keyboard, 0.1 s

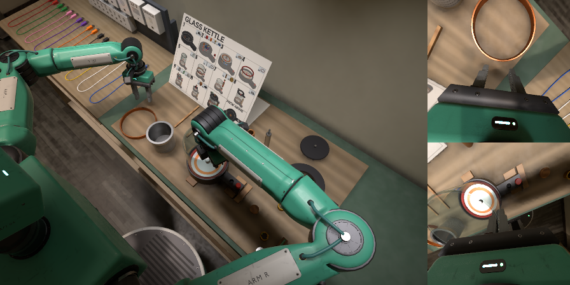R -40 758 381, 1 100 0, 49 0 -87, 4. L -337 848 727, -5 98 -21, -96 1 27, 46. Base. Camera 916, -5 86 51, 100 6 0

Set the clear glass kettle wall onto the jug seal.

R> f1 z18
